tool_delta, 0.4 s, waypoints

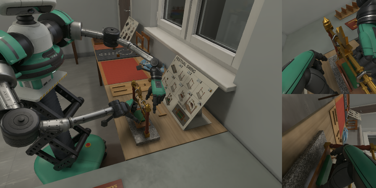R -21 618 676, 62 76 20, -31 0 95, 68, tips 15 -10 124, 15 103 124, 6 43 74, -10 39 65, -22 40 58. L 58 564 702, -25 97 -7, -31 -1 95, 71, tips 15 12 123, 15 -105 124, 6 -44 74, -10 -40 66, -21 -40 59. Base. Camera 697, 1 58 82, 100 -1 0

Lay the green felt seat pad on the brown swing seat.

R521500457500500500499t500500500i500501500m500500500r500501501l500500500 L500500500500500500501t500500500i500500500m500500499r500500500l500500499 B500500500
